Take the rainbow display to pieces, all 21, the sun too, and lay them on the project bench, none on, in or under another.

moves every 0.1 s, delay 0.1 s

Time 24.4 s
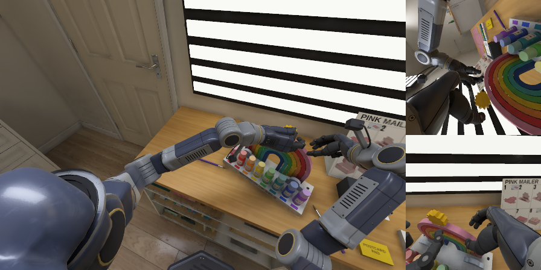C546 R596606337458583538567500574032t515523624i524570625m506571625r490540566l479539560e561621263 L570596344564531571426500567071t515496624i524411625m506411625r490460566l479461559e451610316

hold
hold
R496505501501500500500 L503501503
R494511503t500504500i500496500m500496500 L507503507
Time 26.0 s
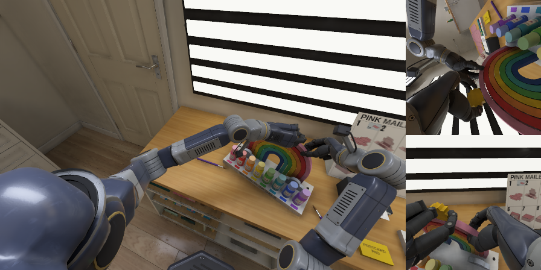C546 R593612340457581539567500574012t515535623i523561625m508561624r490540560l479540554e561624257 L577599352564531571426500567044t516482624i524424625m506423625r490460561l479460555e455607319

Rt503525489i498485494m498486494r500501497l500500498 Lt501470492i498516497m500516496r500500497l500500498
Rt503524490i498486495m500487494l500501498 Lt501474494i498514498m500514497l500500498
Rt503522491m500488494 Lt501478495i498512498m500513497r500499498l500499498
Rt503521492i498487496m500488495r500501499 Lt500481496i498511498m500511498
Rt502520492m499489495l500501499 Lt500483497i498509499m500510498r499499499l500499499
Rr500501499 Lr499499499l500499499
R498499499t502519493i498488496r500501499 Lt501479496i499511498m500512497
Rr499501499 Lt501477495i499512498m500513497r500499499
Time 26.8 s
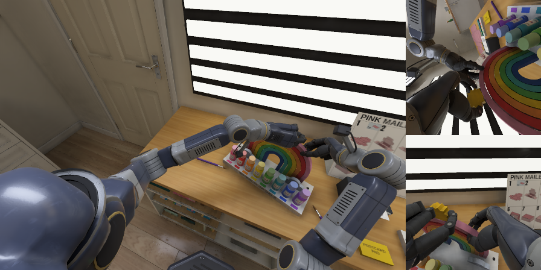C546 R593612340457581539567500574012t515534623i524561625m507562625r490542556l478542551e561624257 L577599352564531571426500567045t516483624i524424626m506423625r490458557l478458551e455607319

Lt501475495r500499499
Lt501475494i498512498
Rt502520492r500501500 Lr500499499
hold
Rt503522492i497487495m499488495 L500495500
L500487500
L500476499499499500500
Rt503523491 L500470498495497501500
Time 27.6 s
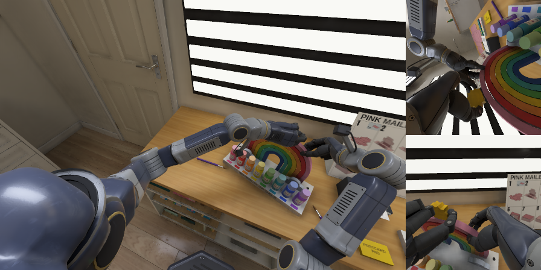C546 R593612340457581539567500574012t515534623i523561625m506561625r490543556l478542551e561624257 L577597352564531571426500567044t516483624i524424625m506423625r490457556l478458551e456606320

L495474501491496501500t501477495e505485511
L485487505489495501500
Rt501512496i499494498m500494498 L479499509489493502500
R499498499t500499500i500499500m500499500 L480507509488493502500
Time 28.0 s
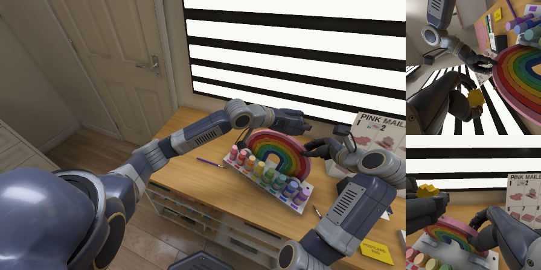C546 R593612340457581539567500575012t515534624i523561625m506561625r490543556l478542551e561624257 L574588353559540570422506562044t516483624i524424625m506423625r490457556l478458551e457601324

Rt500498500i500501500m500501500 L482510508487493502500
R500498499t500498500i500503500m500503500 L484511507485492503500
R502495497t500498500i500504500m500504500 L484512507484491503500
R505490494t500493500i500507500m500507500r500499502l500499501 L483514508484491503500
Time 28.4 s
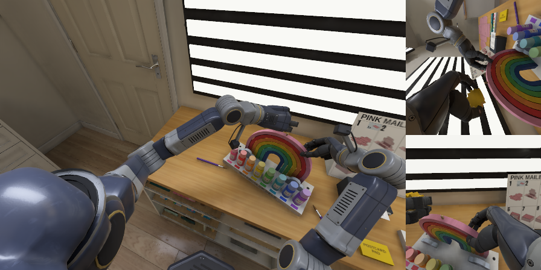C546 R593611339457581539567500575017t515530624i523563625m506563625r490543556l478542551e561624258 L566592357550556566415515551044t516483624i524424625m506423625r490457556l478458551e454602322

R506483493498500498500r500500504l501497503 L482515508484491503500
R506476494496500495500m500504500r500499505l500499504 L481516509484491503500
R500476499493500492500r500497505l500499503 L479518511485491503500
R491480507491500490500i500501500r500497504l501499505 L478521511485492503500
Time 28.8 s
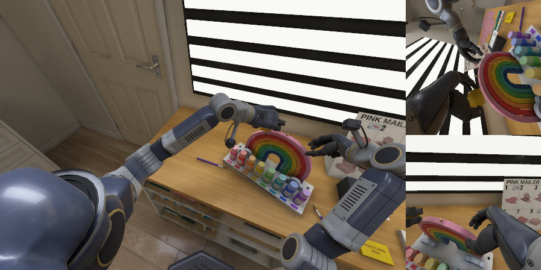C546 R595605337460584536567500575030t515524624i523569625m506569625r490543560l478540553e564621262 L558600360539573557409522534044t516483624i524424625m506423625r490457556l478458551e452604321

R482484515490500489500r500498503 L477521511484492503500
R477485519489500488500r500500502l501500504 L476522512484491503500e491501497
R476486521488500488500r500500502 L476522512484491503500
R476488521488500488500l500500501 L477522511484491504500
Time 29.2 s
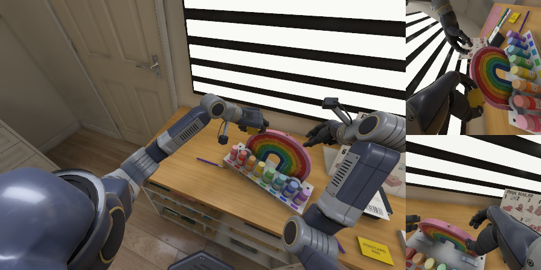C546 R590598342474594523567500574031t515524624i523570625m507570625r490540564l479539558e565613271 L548610365529586542404524517044t516483624i524424625m506423625r490457556l478458551e448606318

R477491520489500488500r500501501 L479521511484491503500
R478494519490500489500 L480520510485491503500
R483501514492500490500 L481519509485492503500
R491510507494500492500 L483519509484492503500
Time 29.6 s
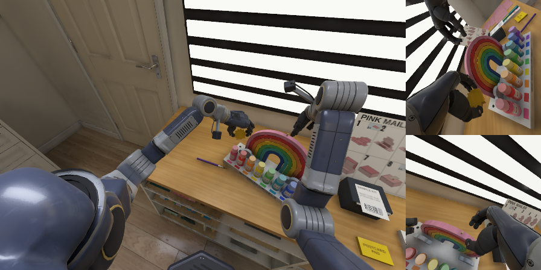C546 R580595351492599507567501574031t515524624i523570625m507570625r490540566l479539560e563604280 L538620369521595523402522498044t516483624i524424625m506423625r490457556l478458551e446608317

R497512502496500495500 L484518509484491503500
R499506499498500498500 L486517508484491504500
L485520508486492503500
L481526509489494502500
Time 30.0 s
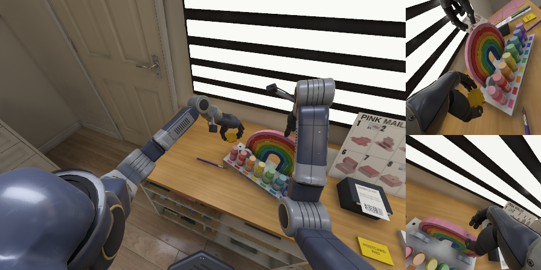C546 R578598353500600500567500574031t515524624i523570625m507570625r490540566l479539560e561604280 L531629372515599501403515480044t516483624i524424625m506423625r490457556l478458551e446607317

L481533509489494502500
L485538508488493503500e503500501
L491539505487492503500t500478495m501512497e506499503
L496535503488493502500
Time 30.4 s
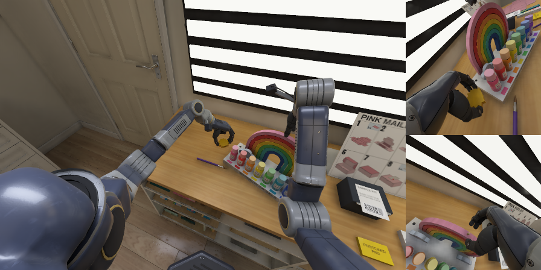C546 R578598353500600500567500574031t515524624i523570625m507570625r490540566l479539560e561604280 L523643376513598484405507469044t516483624i524424625m506423625r490457556l478458551e446608317

L500529501491495502500
L500523499
L500515499t501488498i499506499m500506498
L500507499t501500500i500499500m499500500
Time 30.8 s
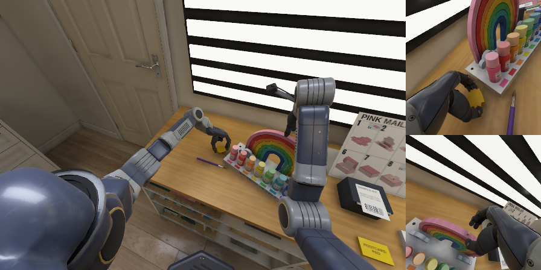C546 R578598353500600500567500574031t515524624i523570625m507570625r490540566l479539560e561604280 L522656376512595472408500461044t514483624i524424625m506423625r490457556l478458551e450607317

Lt500501500i500498500m500498500
Lt500502500i500497500m500497501
L500501498500500500500t500503500i500496500m500495501
L500501498t500504500i500496500m500494501r500501502l500501501
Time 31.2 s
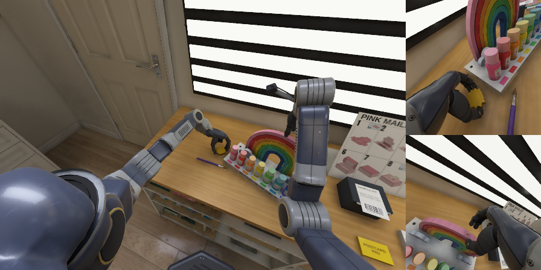C546 R578598353500600500567500574031t515524624i523570625m507570625r490540566l479539560e561604281 L522658377512595472408500461049t515486624i524422625m506422625r490457556l478458551e451608318

Lm500493501r500502506l500501503
Lt500501500m500493501r500502506l500501503
R501500499 Lt500499500m500493501r500503504l501502506
R502500499 Lr500501504l501501504
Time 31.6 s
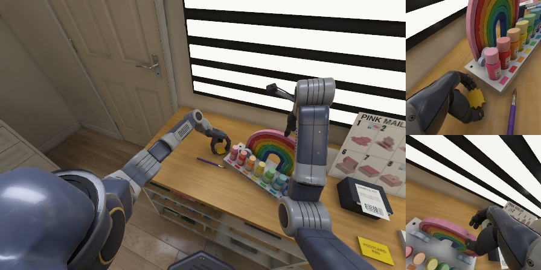C546 R578598353500600500567500574031t515524624i523570625m507570625r490540566l479539560e561604281 L522658377513595472408501461056t515489624i524418625m506419625r490459561l478459554e450608317

Lm500494501r500499503l500500503
Lr500499503l500500502
hold
hold
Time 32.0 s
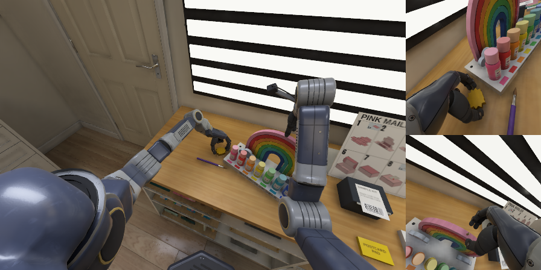C546 R578598353500600500567500574031t515524624i523570625m507570625r490540566l479539560e562604280 L522658377513595472408501461056t515488624i524418625m506416625r490460565l478461559e450608317

R501507499
R501514499t500503500i500496500m500496500
R501517499t500511500i500489500m500489500
R501516499
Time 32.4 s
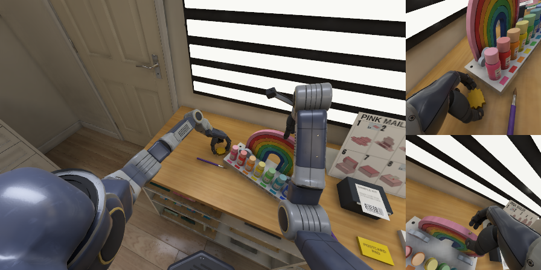C546 R579602353500600500567500574027t515525624i523568625m507568625r490540566l479539560e561606279 L522658377513595472408501461056t515488624i524418625m506416625r490460566l479461559e450608317

R501510499t501508498i500496498m500496498r500500499l500500499
Rt503521492i499491496m499491495r500500497l500500498 Lm500497501
Rt504533485i498485494m499485492l501500497
Rt504534484i497482494m499483492r500500497
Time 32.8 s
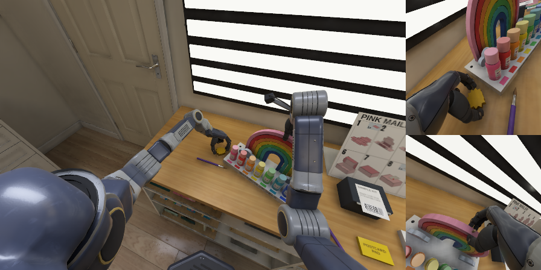C546 R579606353500600500567500574013t515534623i524562624m506562624r490540564l478539558e561608277 L522658377513595472408501461056t515488624i524418625m507416625r490460566l479461559e450608317

Ri497482493m499482492r500500497l501501497 Lm499498501
Ri497482493
Rt504532484i497483493m498483492r500500497l500500498
R500500499t504530486i497485494m497485493l500500498
Rt503527488i498486495m498486494r500501497l500500498
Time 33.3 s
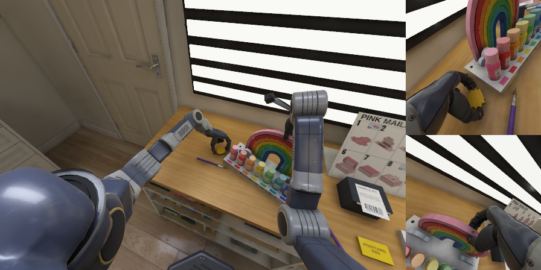C546 R579605353500600500567500574012t515534623i523561625m508561625r490540560l479540555e561608277 L522658377513595473408501461056t515488624i524418625m506416625r490460566l479461559e450608317

Rt503525489i499487495m499487494l500501498 Lm500498501
R500495498t503523491i499488496r500501498 L500496498t500504500i500496500m500493501
R500487499t503522491m499488495r500501498l500501499 L500488498
R500479499502500499500t503522492i498489496m499489495l500501499 L496477501499498501500t500491500i500509500m500510500
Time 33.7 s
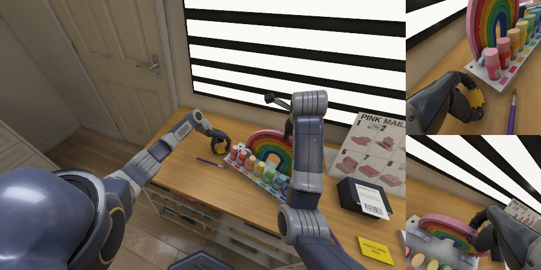C546 R579605353500600500567500574012t515534623i523561625m507561625r490541557l478540552e561608277 L522657377512595472408501461058t515489624i524417625m506414626r490460566l479461559e450608317

R499474498505500496500t502521492r499501499 L487467505497496503500t500488500i500512500m500511499
R498472496508500493500t502520492r499501499 L483459505495494505500t500488500i500511500m500512499
R498473496511500490500 L486453502494493506500t500497500m500506499e492478514
R498476496513500488500t502522492i499489496 L495451497493493506500t500498500m500505500e495476515
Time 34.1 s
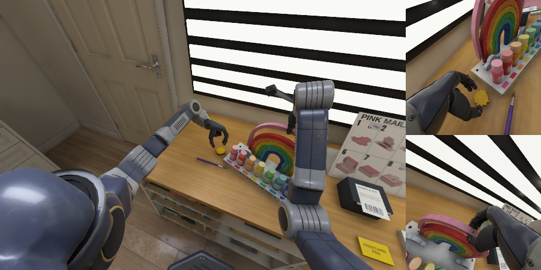C546 R578595352506600507567491574012t515534623i523561625m507561625r490542556l478541551e561605279 L518644378510594469410495456041t515480624i524427626m506422625r490460566l479461559e447604320

R498478495514500487500t503524491i499488496m498488495 L507451490493492506500i500502500m500501500
R498482492513499488500 L516453485492490508500t501490498i499506499m500505499r500500498l500500499
R498487488512497489500 L521453482491489509500t501497499i499502499m500502499r499500500l501500500
R498492486511493492500 L524454480491490508500t500501500i500498500m500502500r500500501l500500501
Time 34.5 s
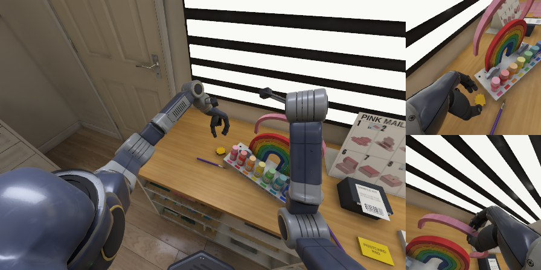C546 R578585351523594526562465570012t515534623i524561625m506561625r490543556l478541551e562610275 L519624375506591460418482446033t515476624i524430625m506427625r490460565l478461559e447595325

R498496485509487495500t502523491m500488494 L526455479491490507500
R498499485508484497500e511519474 L526456479491490507500m500500501e524469512
R499501485507483497500t502521492i498489496e510519472 L527457479492491508500e526467511
R498503483507483497500 L528458478492490508500e530467508
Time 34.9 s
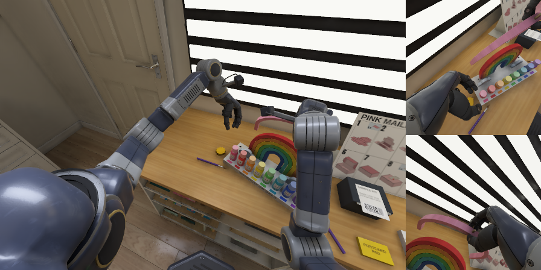C546 R577583346525586544546450573012t515534623i524561625m506561625r490543556l478541551e564618265 L529604366503586448430465438033t515477624i524429625m506429625r490460566l478461560e455584331

R498504482507483498500 L528459476491489508500e533468505
R497504481507483498500 L528462475491489508500e535470501
R497505480507483498500 L529467474492491507500e535472498
R497506480507483498500 L531477472493492506500e531478495
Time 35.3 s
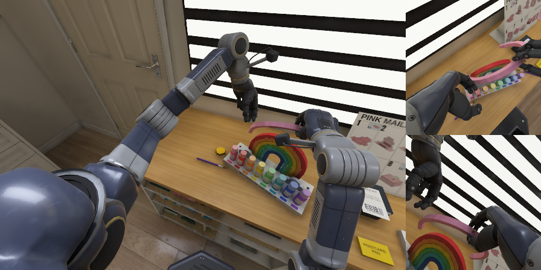C546 R575585340515580558525441577012t515534623i523561625m506561625r490543556l478541551e566626252 L542586356502578438445449434033t515477624i524429625m506429626r490460566l478461560e468570334

R497506481507483498500 L532492468493492506500
R497505483507484498500 L529503469494493505500
R498504485506486498500 L522508476496495504500
R498502489505490498500 L512507486497497502500
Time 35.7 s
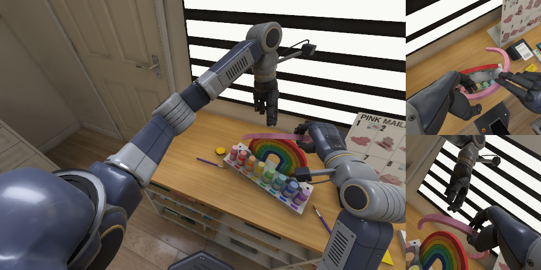C546 R574587332502574568504432573012t515534623i523561625m506561625r490543556l478541551e564632238 L555581344503572431458438434033t515477624i524429625m506429626r490460566l478461560e480565332

R498501495502495499500 L504504494
hold
R498499500
hold
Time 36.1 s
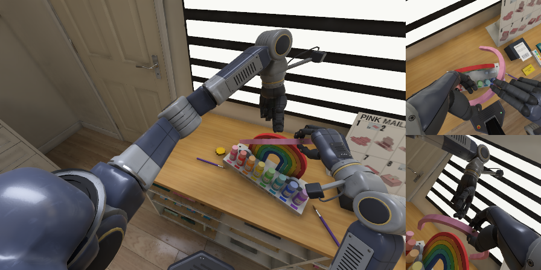C546 R573588330496571570496429571012t515534623i523561625m506561625r490543556l478541551e563633234 L559583340503570429461435435033t515477624i524429625m506429626r490460566l478461560e483566330

L499503495
L500509489500501500500
L500514485499503500500t500492500i500508500m500509500
L500516484498503500500t500489500i500512500m500512500
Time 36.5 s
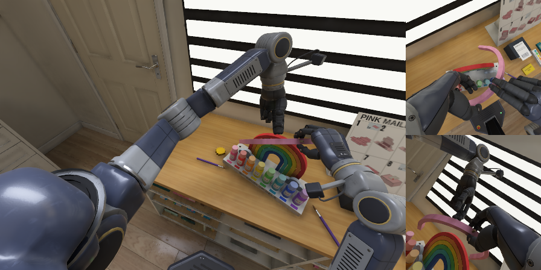C546 R573588330496571570496430571012t515534623i523561625m506561625r490543556l478541551e564633234 L559585338503570429461435435033t515477624i524429625m506429626r490460566l478461560e483568330

L500512487499502500500t500489500i500512500m500512500
Lt500497500i500506500
R499499499501500500500 Lt500501500i500501500m500501500
Lt501486495i498507497m500507496r500500498l501500499
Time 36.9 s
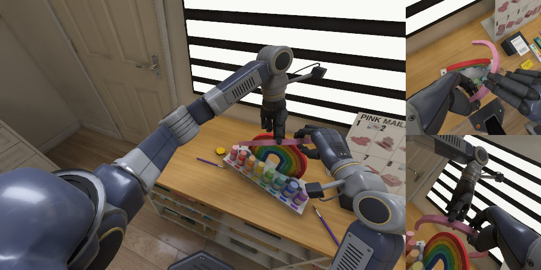C546 R573588330496571570496430571012t514534623i523561625m506561625r490543556l478541551e564633234 L560590334501569428459434437013t515468625i524440626m506441626r490460566l478461560e482573330

Rt502522492 Lt503472489i497513495m499512493r500500497l501500497
Lt504467485i497516493m499515492
Lt504468485m499515492r500500497l501500497
Lt504468485i498517493m499516492r500500497
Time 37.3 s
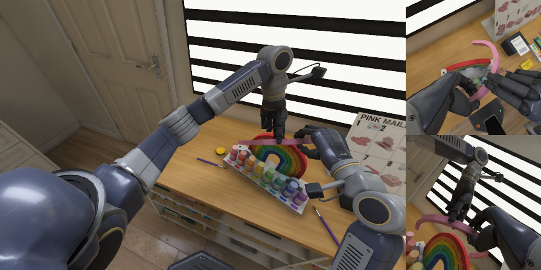C546 R573588330496571571496429570012t514534624i523561625m506561625r490543556l478541551e563633233 L560590334501569428459434437010t515466624i523441625m506442625r490460564l479461557e482573330

Lt504469486r500500497l500500498
Lt504470487i498516494r500500497l500500498
Lt503472488i497515494m500514493l500500498
Lt503474489i497513495m501513494r500499497l500499498
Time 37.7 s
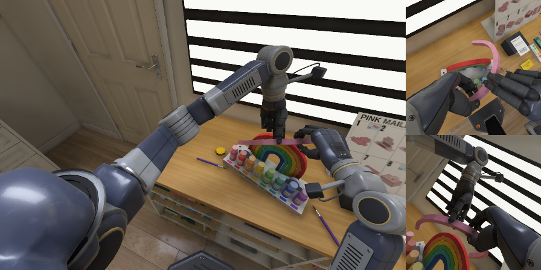C546 R573588330496571571496429571012t514534624i523561625m506561625r490543556l478541551e563633234 L560590334501569428459434437010t515466624i524441625m505442625r490460560l479461555e482573330

Lt502475490m501512494l500499498
Lt502477491i498512496l500499498
Lm499511495r499499499
Lt502479492i498511496l500499499
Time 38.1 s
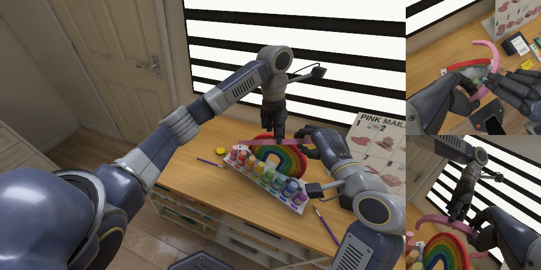C546 R573588330496571571496429571012t514534624i523561625m506561625r490543556l478541551e563633233 L559590334501569428459434437010t515466624i524441625m507442625r491459557l479459552e482573330

L498499498r499499499
Lt502480492m498510495r500499499
Lr500498499
L499500499t501479492m499511495
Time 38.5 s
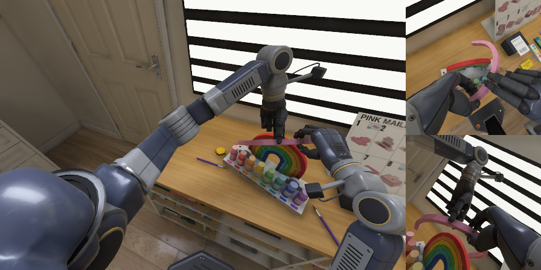C546 R573588330496571571496429571012t514534624i523561625m506561625r490543556l478541551e563633234 L559590333501569428459434437010t515466624i523441625m506442625r490458556l478459551e482573330

R500499499500500500500t501516494i499492497m500492496 Lt502477491i498512495
Rt500506498i500497499m500497499 Lt502476491m499512495
R500499498t500499500i500501500m500501500
Rt500498500i500502500m500502500 Lm499512494
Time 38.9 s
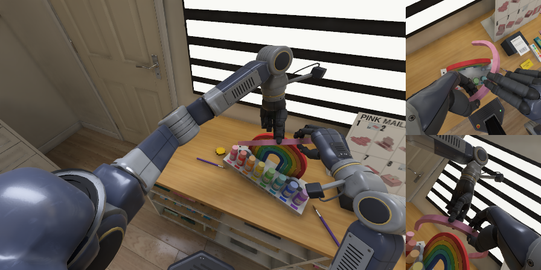C546 R573588330496571570496429571014t514533623i524562625m506562625r490543556l478541551e563633234 L559590333501569428459434437010t515466624i523441625m506442626r490457556l478459551e482573330

R499497497t500497500i500503500m500503500
R499493493t500496500i500504500m500504500
R500488488499501500500t500495500i500504500m500504500r500499502l500499502 L499499500500500500500
R500482483496504501500t500494500i500505500m500505500r500499503l501497503 L499498505500499501500
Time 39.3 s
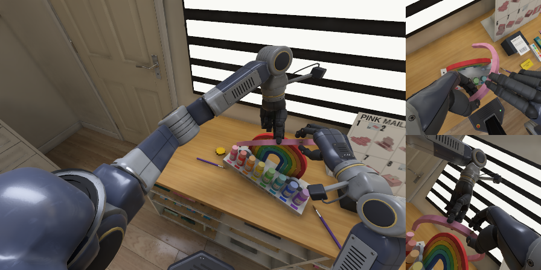C546 R573586328496571570496429571022t514529624i524566625m506566625r490543556l478541551e564633234 L559590333500569427459434437010t515466624i523440625m507442625r490457556l478459551e482573330

R500481483493507503500r500498507l501498505 L497495512501498501500
R500488495491509504500t501498501l501499503 L489485518503496501500t501478491
R501497509489510504500t501499501r500500503l500500502 L477476521505494502500e486481508
R501502516488511504500r500500502l500500502 L465478518506492503500e469480512
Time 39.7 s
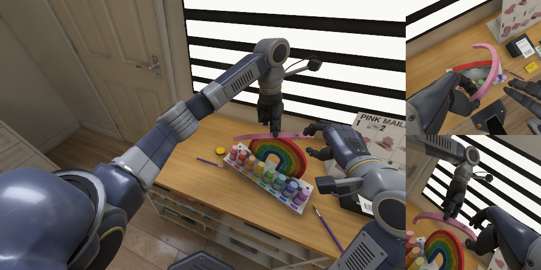C546 R574581324500578563507438578031t515524624i524570625m506570625r490540562l479539556e569629243 L556586340502571429463435434010t515466624i523440625m507442625r490457556l478459551e482570331

R500505518487512504500r500500502 L455486512506491503500e454484513
R500506519487513504500l501500502 L449492509507490504500e445481511
R501508521488513504500r500500502l501500502 L447495507508488506500
R503510524488512505500 L447496506508487506500
